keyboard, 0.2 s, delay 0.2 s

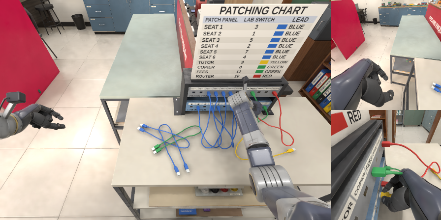R 416 593 569, 6 79 61, 98 7 -18, 0, tips 10 39 123, 16 60 126, 7 45 63, -10 43 56, -22 42 50. L -364 431 344, 46 85 28, 53 -1 -85, 15, tips 15 -26 124, 15 -69 125, 7 -43 74, -10 -40 66, -22 -39 60. Base. Head 0 47. Camera 1493, 0 73 68, 100 0 0

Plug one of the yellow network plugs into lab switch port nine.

R> s3 thumb -3 -20 13 index -5 20 15 middle 0 -1 3 ring 0 0 3 little 0 -1 3 L> x1
